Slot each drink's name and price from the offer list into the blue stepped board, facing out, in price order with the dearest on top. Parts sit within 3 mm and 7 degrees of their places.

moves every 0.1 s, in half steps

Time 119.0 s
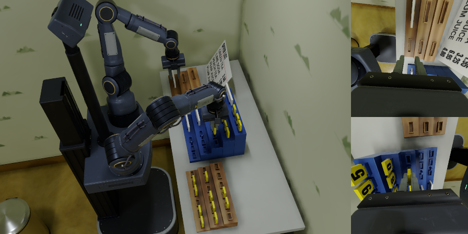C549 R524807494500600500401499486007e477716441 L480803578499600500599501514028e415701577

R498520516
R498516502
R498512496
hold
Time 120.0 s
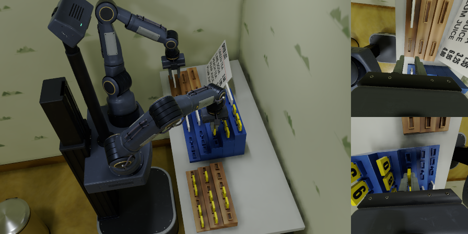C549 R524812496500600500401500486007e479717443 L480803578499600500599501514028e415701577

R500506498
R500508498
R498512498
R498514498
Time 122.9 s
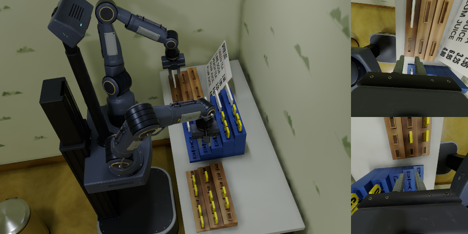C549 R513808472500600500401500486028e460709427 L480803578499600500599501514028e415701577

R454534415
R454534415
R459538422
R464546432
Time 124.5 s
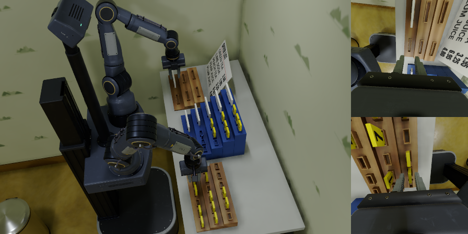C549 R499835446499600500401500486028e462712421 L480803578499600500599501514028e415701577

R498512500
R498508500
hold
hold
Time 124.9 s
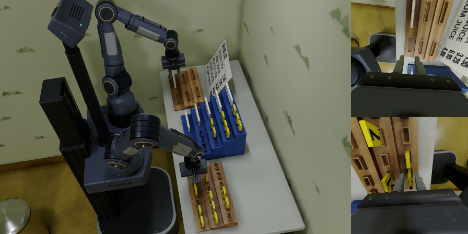C549 R499837446500600500401500486028e464713421 L480803578499600500599501514028e415701577

hold
R498500500500502500472
hold
hold
hold
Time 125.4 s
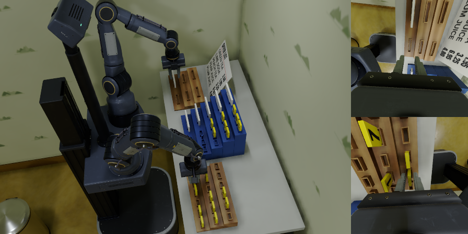C549 R499837446499600500401499487014e464713421 L480803578499600500599501514028e415701577

hold
hold
R498488500
R498470500
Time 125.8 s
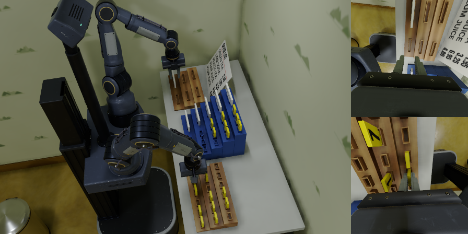C549 R499836446500600500401500487007e463713421 L480803578499600500599501514028e415701577

R503452506
R512438519
R525438537500498500500
R539444560
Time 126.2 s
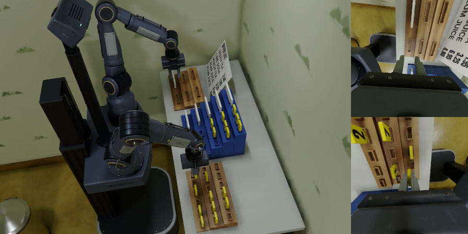C549 R502824450500600500401500486007e456709422 L480803578499600500599501514028e415701577

R549454571
R551458575e536512516
R549458575
R549456577
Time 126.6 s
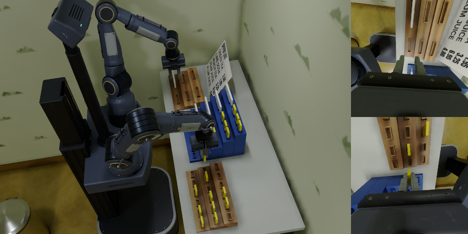C549 R513815466499600500401499486007e463711426 L480803578499600500599501514028e415702577

R549454577
R551456577
R544472565
R532498549
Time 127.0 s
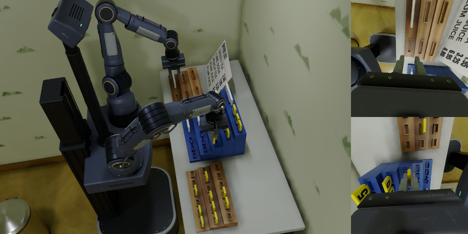C549 R523807482499600500401499486007e472714434 L480803578499600500599501514028e415702577

R517518528
R505520511502498498500
R500514500
R500510498
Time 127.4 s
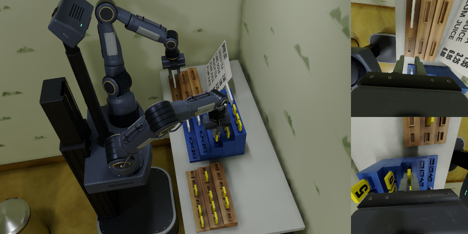C549 R526810486500600501401500485007e476716436 L480803578499600500599501514028e414702577

R498506498
hold
hold
hold
R498502500
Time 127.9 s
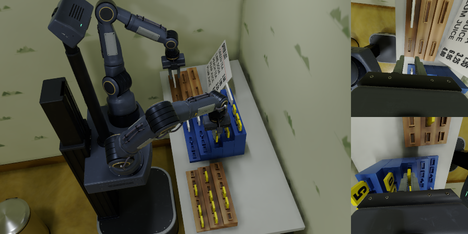C549 R526811486500600501401500485007e476716436 L480803578499600500599501514028e414702577

R498504500
R498508498
R498510498
R498512500
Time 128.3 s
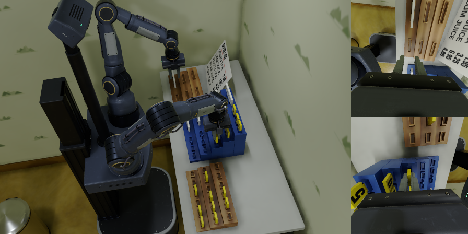C549 R526813486500600501401500485007e477717437 L480803578499600500599501514028e415702577

R498514500
R498514498
R498512498
R498508498
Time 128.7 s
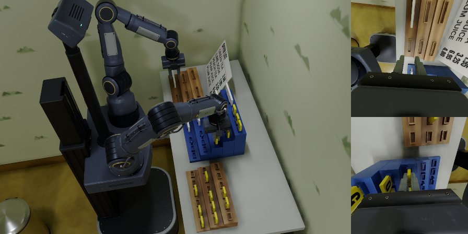C549 R526816486500600501401500485007e478718437 L480803578499600500599501514028e415702577

R498504498
hold
hold
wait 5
R498500498498502500521
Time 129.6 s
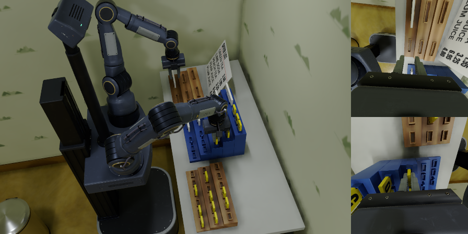C549 R526817486500600501401500485007e479718437 L480803578499600500599501514028e414702577

hold
R498500498500500500500
hold
hold
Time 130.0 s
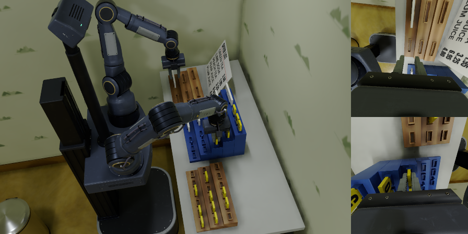C549 R526817485500600500401500486019e479718437 L480803578499600500599501514028e414702577

hold
hold
hold
R500484498
R500458498
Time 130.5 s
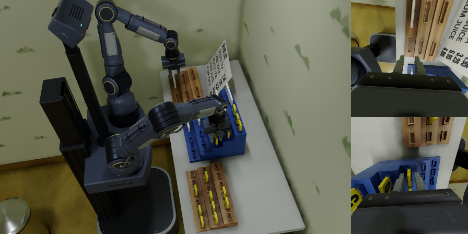C549 R526816485500600500401500486028e478718437 L480803578499600500599501514028e414702577

R499436492
R500420480
R501436454
R503474425
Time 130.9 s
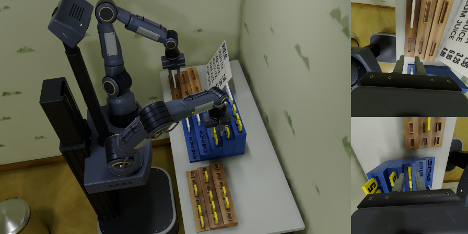C549 R526802481500600500401500486028e471713433 L480803578499600500599501514028e414702577

R505506405
R505522403
R503526403
R503524403
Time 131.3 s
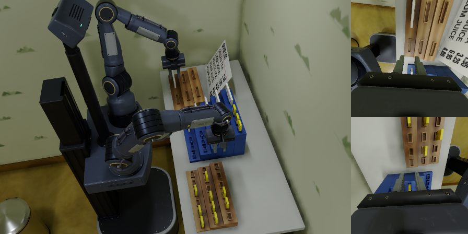C549 R527805463500600501401500486028e466713425 L480803578499600500599501514028e415702577

R504524401
R506524401
R506524401
R505526403
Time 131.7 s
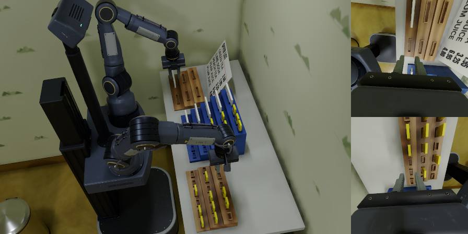C549 R529811438500600501401500486028e463714419 L480803578499600500599501514028e415702577

R503530419
R502538447
R501538472498502500500
R499526492
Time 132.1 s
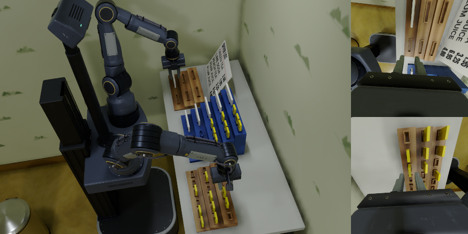C549 R530819426500600500401500486028e465717415 L480803578499600500599501514028e415702577

R498514500
hold
hold
hold
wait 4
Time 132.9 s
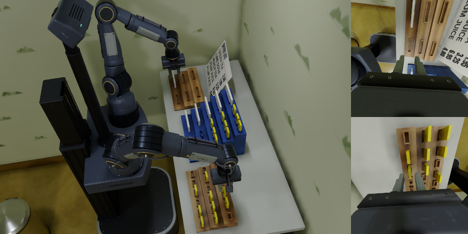C549 R530821426500600500401500487028e466718415 L480803578499600500599501514028e415702577

R496512500
R496528500
R498532500
R498526500
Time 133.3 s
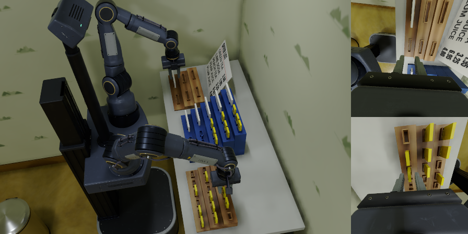C549 R530825426499600500401499487028e468719415 L480803578499600500599501514028e415702577

R498518500
R498512500
R498508500
hold
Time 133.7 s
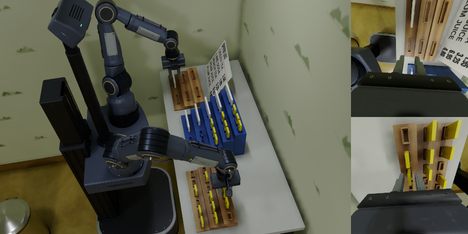C549 R530829426500600500401500487028e470721415 L480803578499600500599501514028e415702577

hold
hold
R498498500500500500472
hold
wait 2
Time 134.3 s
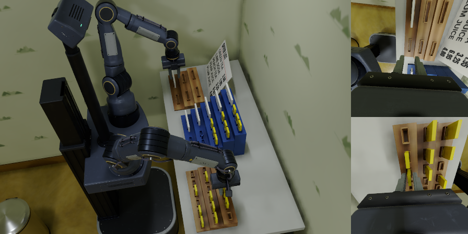C549 R530829426499600500401499487019e470721415 L480803578499600500599501514028e415702577

hold
hold
R498488500
R498468502
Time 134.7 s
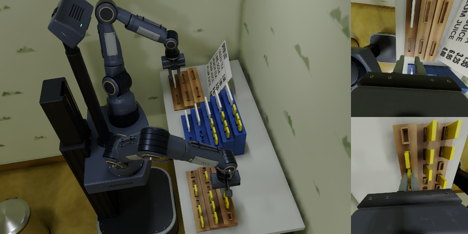C549 R530828426499600500401499487007e470720415 L480803578499600500599501514028e415702577

R494448515
R488436536
R483444562
R476464589
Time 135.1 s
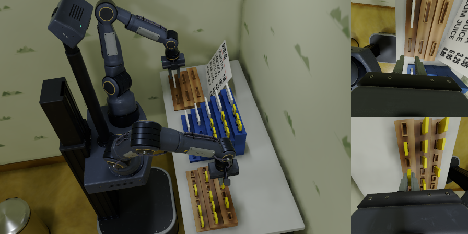C549 R528817433500600500401500487007e464715418 L480803578499600500599501514028e415702577

R472484604
R470490606
R470492608502498500500
R470494608
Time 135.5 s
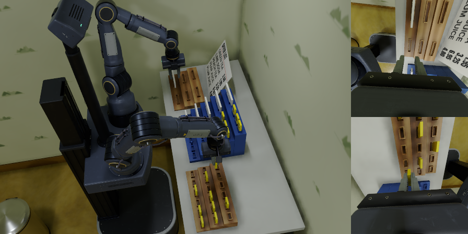C549 R522814456500600500401500486007e464712424 L480803578499600500599501514028e415702577

R471494612
R472494608
R472496608e531504539
R470496608e531508545
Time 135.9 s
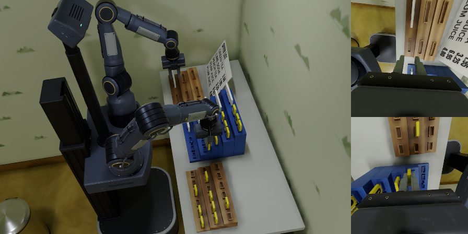C549 R516813480500600500401500486007e470712433 L480803578499600500599501514028e415701577

R472498606e530508553
R472498608e529510559
R477508593
R484526566
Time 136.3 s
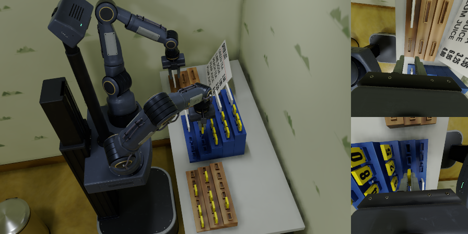C549 R511814502500600500401500486007e476715445 L480803578499600500599501514028e415701577

R490532537
R496526515
R498516500
R498510498
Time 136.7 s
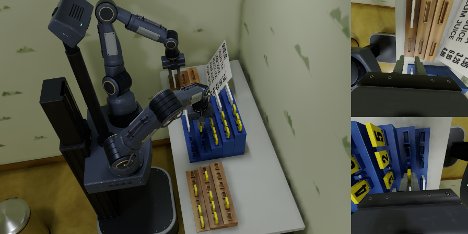C549 R509819507500600500401500486007e480717450 L480803578499600500599501514028e415701577

R498506498
hold
hold
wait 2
R500500498
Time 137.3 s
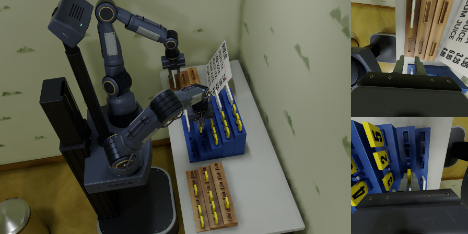C549 R509820507500600501401500486007e480717450 L480803578499600500599501514028e415701577

R500504498
R500506498
R498508498
R498512498
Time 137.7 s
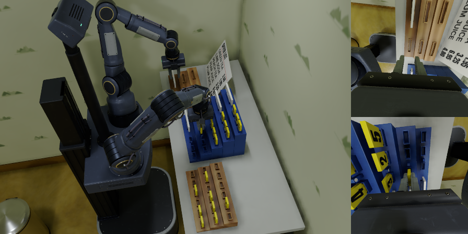C549 R510822507500600500401500486007e481718450 L480803578499600500599501514028e415701577

R498514498
R500514498
R500512498
R498510500
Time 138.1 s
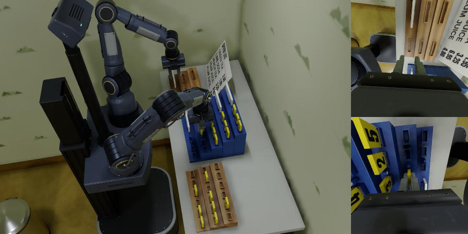C549 R510825507500600501401500486007e482719451 L480803578499600500599501514028e415701577

hold
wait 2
R498498500500500500521
hold
hold
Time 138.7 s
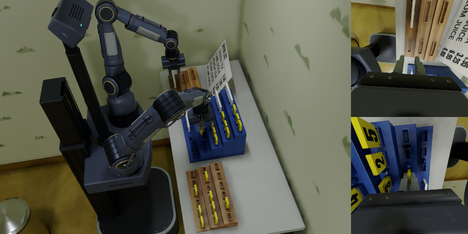C549 R510826507500600500401500486013e482719452 L480803578499600500599501514028e415701577

hold
hold
hold
R500484498
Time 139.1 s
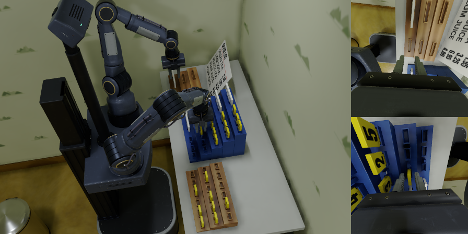C549 R510826507500600500401500486028e482719452 L480803578499600500599501514028e415701577

R500458498
R497434490
R495420476
R496434450
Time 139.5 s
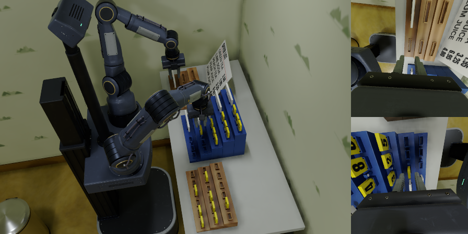C549 R509811504500600501401500486028e476714447 L480803578499600500599501514028e415701577

R493468420
R490498400
R490510394
R492514394
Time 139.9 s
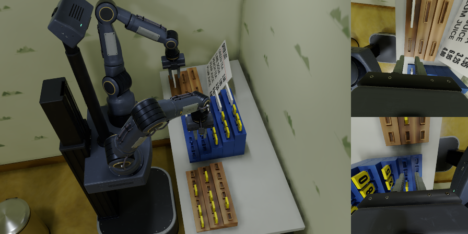C549 R508811483500600501401500486028e466710434 L480803578499600500599501514028e415701577

R492516396
R492516396
R492514398
R492514398
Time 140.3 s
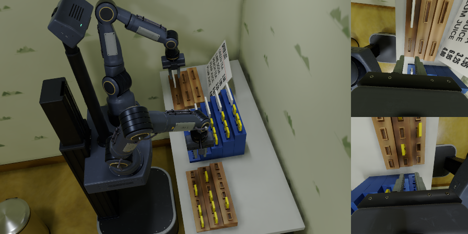C549 R507814463500600501401500486028e457708425 L480803578499600500599501514028e415701577

R492514396
R492514396
R494514398
R494514396
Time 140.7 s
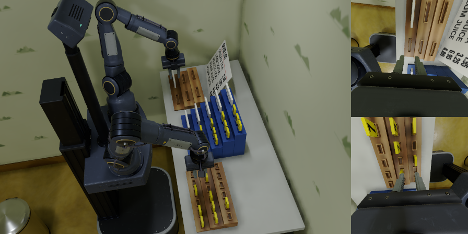C549 R505817441499600501401500486028e450708420 L480803578499600500599501514028e415701577

R494514398
R492514398
R490514394
R492520412
